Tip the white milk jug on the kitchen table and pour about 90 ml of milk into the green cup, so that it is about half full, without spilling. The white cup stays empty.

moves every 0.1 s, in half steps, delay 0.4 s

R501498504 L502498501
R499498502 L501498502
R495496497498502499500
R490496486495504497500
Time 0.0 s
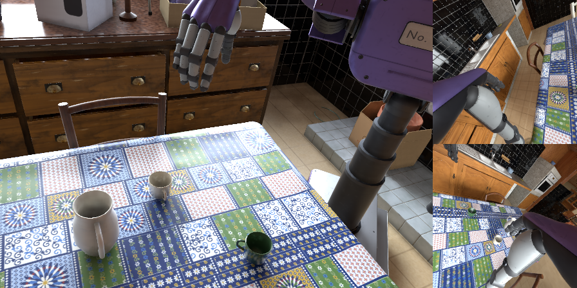C538 R514613482500600500464500407168t526481716i537682718m507683719r478684713l451681680e544512635 L626624351500600500536500593168t526518716i537318718m507317719r478316713l451319680e734624382

R482496474493506496500
R475496464490506495500
R468496455487510491500e440504445
R459496445483512490500e438504439
R454498436480514489500e434510438
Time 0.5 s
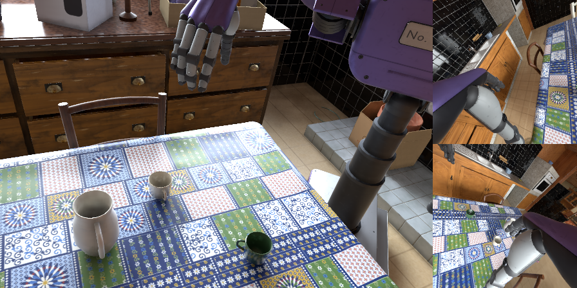C538 R512612479502600497462498408168t526481716i537682718m507683719r478684713l451681680e543512634 L626624351500600500536500593168t526518716i537318718m507317719r478316713l451319680e734624382

R449500432477516486500e433516434
R439502428475518484500
R435504427473520485500
R429510429470522484500e436526431
R425514430470524482500e438528431
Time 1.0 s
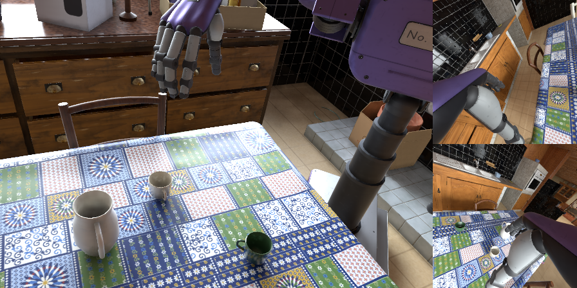C538 R502612462512598485452492413168t526481716i537682718m507683719r478684713l451681680e532515626 L626624351500600500536500593168t526518716i537318718m507317719r478316713l451319680e734624382

R420518434470524482500e438536431
R414524442470526482500e444534431
R413530452471526479500e449536432
R412534461473526479500e452538435
R407538473474526483500e457536438
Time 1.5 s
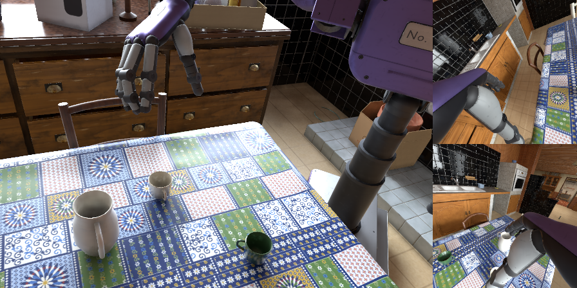C538 R485615439527588461435486425168t526481716i537682718m507683719r478684713l451681680e516525614 L626624351500600500536500593168t526518716i537318718m507317719r478316713l451319680e734624382

R406542486477524484500e462534440
R412546497478522483500e466540447
R411544503480522481500e470548453
R414546513483518484500e471548458
R425542516485516486500e472574475
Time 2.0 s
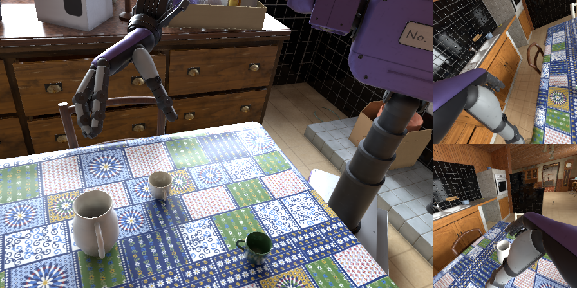C538 R465625423535569436419488443168t526481716i537682718m507683719r478684713l451681680e503541604 L626624351500600500536500593168t526518716i537318718m507317719r478316713l451319680e734624382

R426544519490518486500
R437540519490516488500
R450528513491512492500
R466522512494510493500
R474516512497510497500
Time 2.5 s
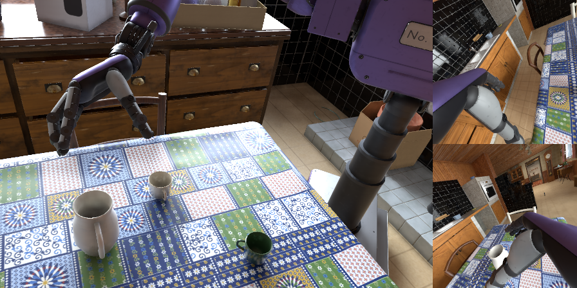C538 R449637420536551422410496456168t526481716i537682718m507683719r478684713l451681680e497546594 L626624351500600500536500593168t526518716i537318718m507317719r478316713l451319680e734624382

R484510509498506499500
hold
hold
hold
hold
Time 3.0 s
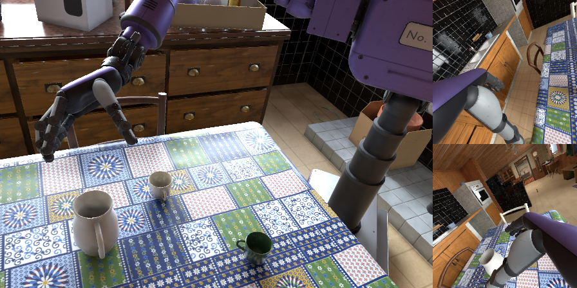C538 R438644423534542416407500463168t526481716i537682718m507683719r478684713l451681680e495557593 L626624351500600500536500593168t526518716i537318718m507317719r478316713l451319680e734624382

hold
hold
hold
R511496503500500500500
hold
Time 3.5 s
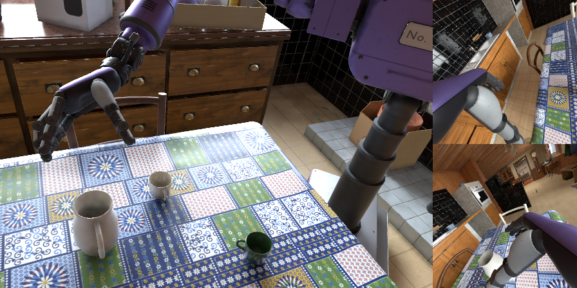C538 R437645423533542415407500464168t526481716i537682718m507683719r478684713l451681680e495558594 L626624351500600500536500593168t526518716i537318718m507317719r478316713l451319680e734624382

R509496502
hold
R509500502500500500500
R509498502
hold
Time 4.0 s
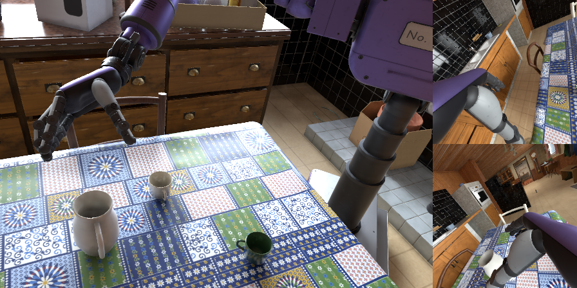C538 R438644423533542415407500464168t526481716i537682718m507683719r478684713l451681680e495558594 L626624351500600500536500593168t526518716i537318718m507317719r478316713l451319680e734624382

Re492554500
Re493558506
R509498502e492560502
Re494552500
Re494550500
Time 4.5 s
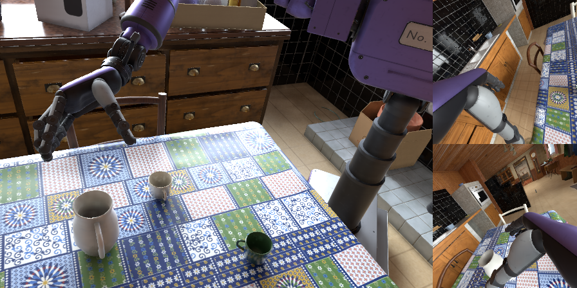C538 R438644423532542415407500464168t526481716i537682718m507683719r478684713l451681680e495558594 L626624351500600500536500593168t526518716i537318718m507317719r478316713l451319680e734624382

Re493550498
hold
R511500503e492546494
Re493548498
hold
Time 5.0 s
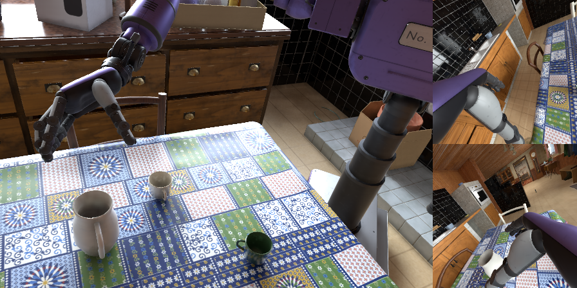C538 R438644423533542415407500464168t526481716i537682718m507683719r478684713l451681680e495563597 L626624351500600500536500593168t526518716i537318718m507317719r478316713l451319680e734624382

Re491546490
hold
hold
Re492538488
hold
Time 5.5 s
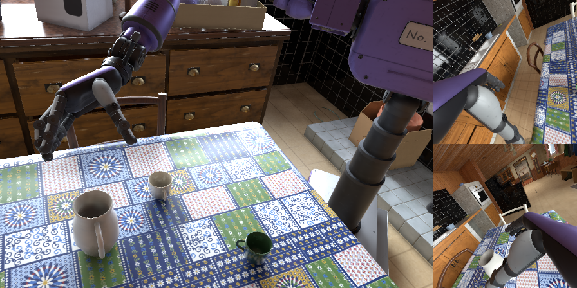C538 R438644423533542416407500464168t526481716i537682718m507683719r478684713l451681680e495565598 L626624351500600500536500593168t526518716i537318718m507317719r478316713l451319680e734624382

hold
Re492536486
hold
hold
Re492534486
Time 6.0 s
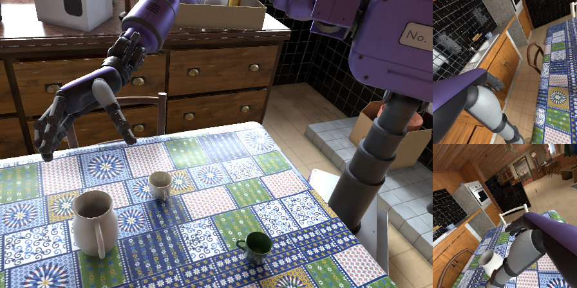C538 R438644423533542415407500464168t526481716i537682718m507683719r478684713l451681680e495568600 L626624351500600500536500593168t526518716i537318718m507317719r478316713l451319680e734624382

hold
hold
hold
R509502502e491530484
R507500502e491532484
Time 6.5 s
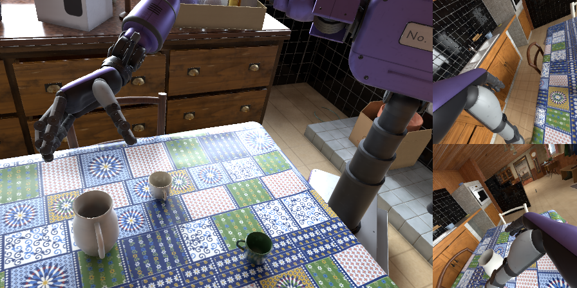C538 R438644423533542416407500464168t526481716i537682718m507683719r478684713l451681680e496570601 L626624351500600500536500593168t526518716i537318718m507317719r478316713l451319680e734624382

Re491530482
hold
R507502502
hold
hold
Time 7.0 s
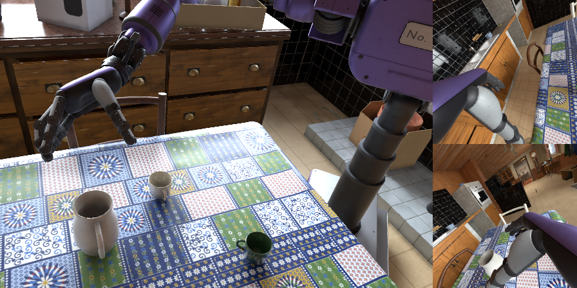C538 R438644423533542415407500464168t526481716i537682718m507683719r478684713l451681680e496572602 L626624351500600500536500593168t526518716i537318718m507317719r478316713l451319680e734624382

hold
R506504498e488526474
R505510494500498500500e485532469
R504518484498494499500
R500526477495492497500
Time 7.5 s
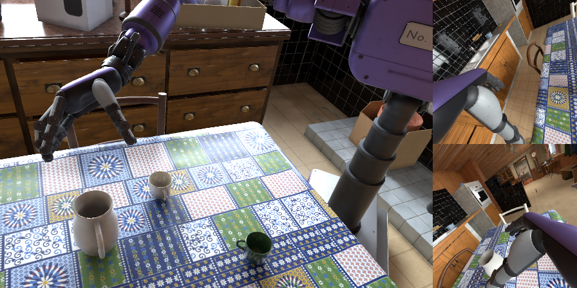C538 R438644423533542415407500464168t526481716i537682718m507683719r478684713l451681680e496573602 L626624351500600500536500593168t526518716i537318718m507317719r478316713l451319680e734624382

R500538471494492495500
R494538466493494496500
R498534463493494498500
R501534460493494498500
R503532460493494498500
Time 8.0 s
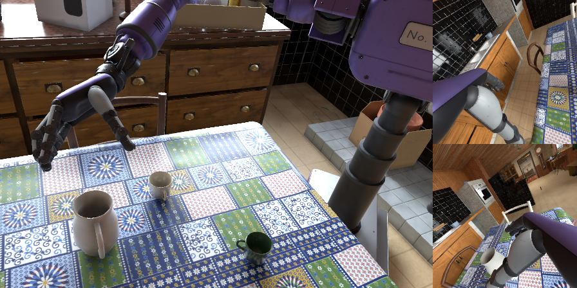C538 R438649418538540417409501458168t526481716i537682718m507683719r478684713l451681680e494577597 L626624351500600500536500593168t526518716i537318718m507317719r478316713l451319680e734624382

R507536460493494498500
R510530464491496496500e495556433
R512528469493496498500
R511522474495498497500
R513520480497498497500
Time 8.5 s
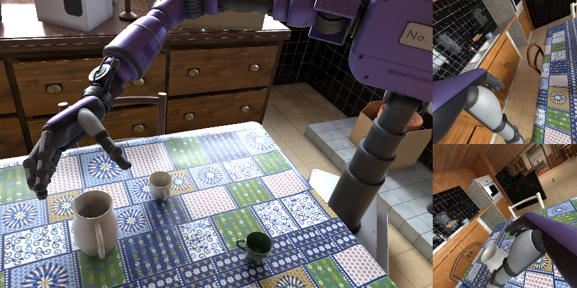C538 R438658407549533419414501448168t526481716i537682718m507683719r478684713l451681680e490592584 L626624351500600500536500593168t526518716i537318718m507317719r478316713l451319680e734624382

R513514486498500499500
R508508491498502501500
R506502498500502500500
hold
hold
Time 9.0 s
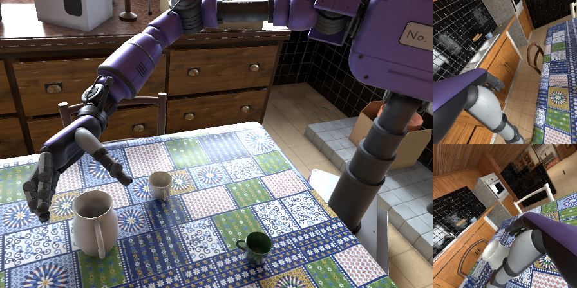C538 R441665399556526421418500442168t526481716i537682718m507683719r478684713l451681680e490602572 L626624351500600500536500593168t526518716i537318718m507317719r478316713l451319680e734624382

hold
hold
hold
R501498504
R500498506
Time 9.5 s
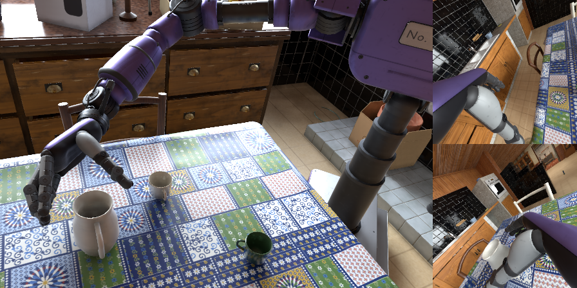C538 R442666398555526421418500443168t526481716i537682718m507683719r478684713l451681680e490603571 L626624351500600500536500593168t526518716i537318718m507317719r478316713l451319680e734624382

hold
hold
hold
R505504496t500504501i500496501m500496500r500496500l500497502
R510510491t500511501i500488501m500488500r500488500l500491505
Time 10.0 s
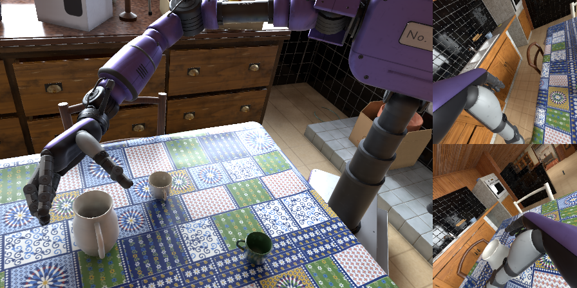C538 R441666398555526421418500443168t526481716i537682718m507683719r478684713l451681680e490603571 L626624351500600500536500593168t526518716i537318718m507317719r478316713l451319680e734624382

R516516483t500512501i500486501m500488500r500488500
R520520475t500513500i500489500m500488500r500488500l500492504
R525522470t500512500i500489500m500488500r500488500l501491504
R525522470t500512500i500490500m500488500r500488500l501491504
R521518473t500513500i500490500m500488500r500488500l501490504
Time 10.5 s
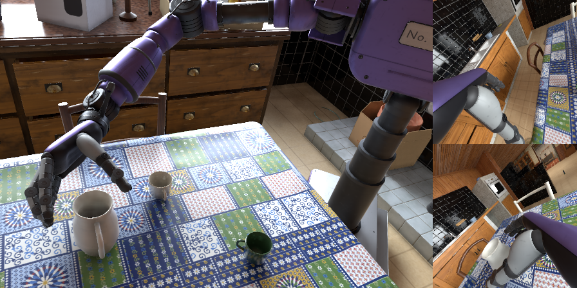C538 R442667396555526421418500443157t527490718i537672720m507674719r478675713l451674684e490604570 L626624351500600500536500593168t526518716i537318718m507317719r478316713l451319680e734624382

R519514478t500512500i500490500m500488500r500488500l500490503
R514508485t500511500i500490500m500488500r500488500l500489502
R512504490t500510500i500489500m500488500r500488500l500488500
Rt500510500i500489500m500488500r500488500l500489500
Rt500510500i500489500m500501500r499500500l499489500
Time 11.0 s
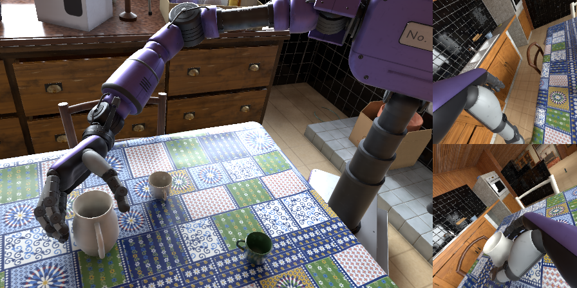C538 R448673388556526421418500442118t527511718i537654720m507655719r478655713l452660690e491610564 L626624351500600500536500593168t526518716i537318718m507317719r478316713l451319680e734624382

Rt500498500i500488500m500503500r500502500l499488500
R503500503500500500500i500488500l500489500
Rt500506499i500498499m500496499r500499500l500501500
Rt501522498i500495498m500493499r500498500
Rt501534496i500489498m500490499r500496500l500505500
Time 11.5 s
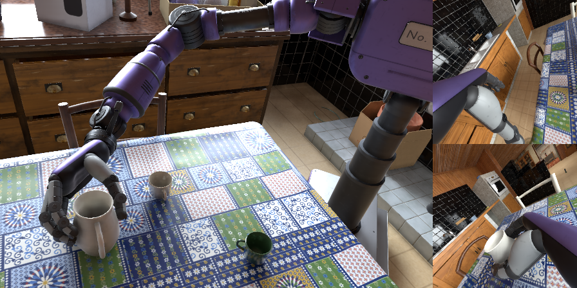C538 R450674385555526421418500443093t527521718i537636720m507645720r478644713l452639691e491611562 L626624351500600500536500593168t526518716i537318718m507317719r478316713l451319680e734624382

Rt501534496i499485498r500496500
Rt501534496i499482498m500488499r500495500l500498500
R501498504t501534495m500488498
hold
hold
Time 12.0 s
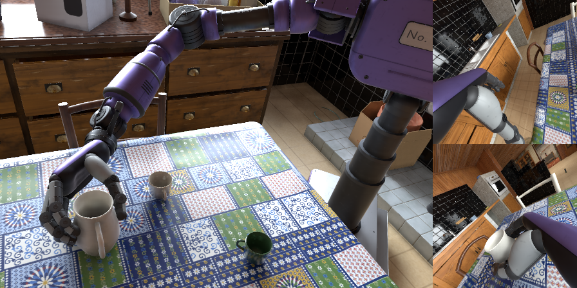C538 R450674385555526421418500443090t527523717i537634719m507643719r478644713l452638691e491612562 L626624351500600500536500593168t526518716i537318718m507317719r478316713l451319680e734624382

hold
hold
hold
hold
hold
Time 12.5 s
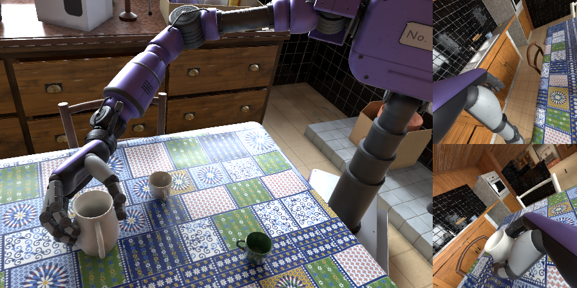C538 R450674385555526421418500443089t527523718i537634719m507642719r478643713l452636691e491612562 L626624351500600500536500593168t526518716i537318718m507317719r478316713l451319680e734624382

hold
hold
R503494503
R503488503
R506478505
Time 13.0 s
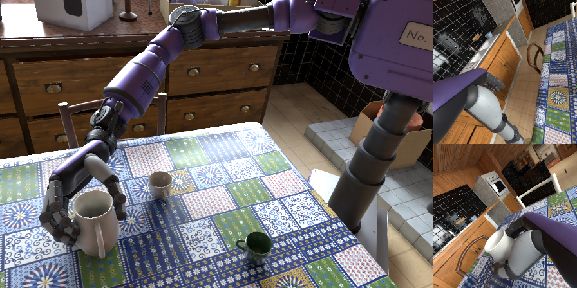C538 R450674385555526421418500443089t527523718i537634719m507642719r478643713l452636691e491612562 L626624351500600500536500593168t526518716i537318718m507317719r478316713l451319680e734624382

R506468507
R507460504
R507458504
R507462502
R505466503
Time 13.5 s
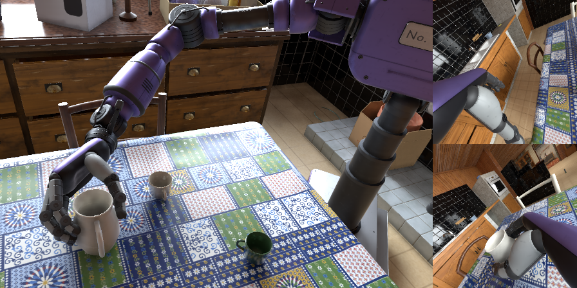C538 R450672385555526421418500443089t526523718i537633719m506642719r477643713l452636691e491611563 L626624351500600500536500593168t526518716i537318718m507317719r478316713l451319680e734624382

R506474505
R503480503498498501500
R501488504
hold
R502496506
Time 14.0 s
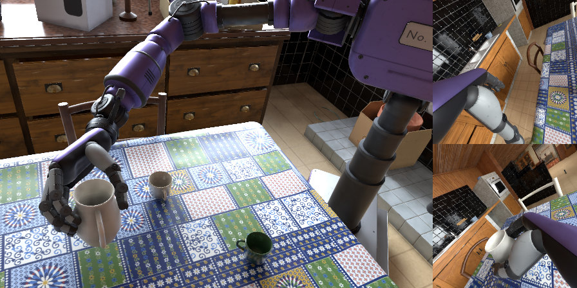C538 R451664385555526421418501443089t526523718i537633719m506642719r477643713l452636691e490605566 L626624351500600500536500593168t526518716i537318718m507317719r478316713l451319680e734623382

hold
hold
hold
R503494503
R505494503
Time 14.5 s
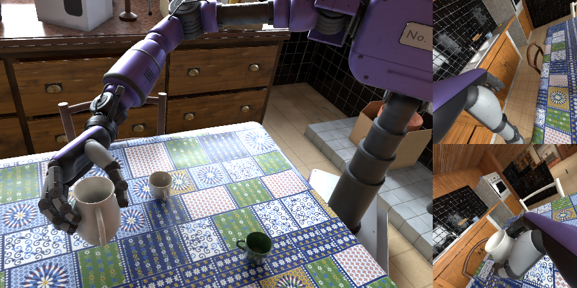C538 R451662385556526421418500442089t526523718i537633719m506642719r477643713l452636691e490604566 L626624351500600500536500593168t526518716i537318718m507317719r478316713l451319680e734624382

R509492504
R516490504
R518488503
R521488500500498500500
R525486501500496500500
